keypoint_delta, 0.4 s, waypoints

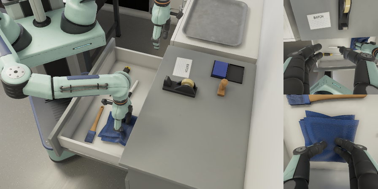R -83 1055 682, 0 100 0, 33 0 95, 20, tips 0 -23 176, 15 20 178, -15 20 178. L 79 753 912, 0 100 0, -32 0 -95, 52, tips 0 38 176, 15 -37 178, -15 -37 178. Camera 1094, 0 78 63, 100 0 0

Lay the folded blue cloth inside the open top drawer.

R479473488502499504499499496t500501500i500500500m500500500 L500500500499500496501500504t500500500i500500500m500499500
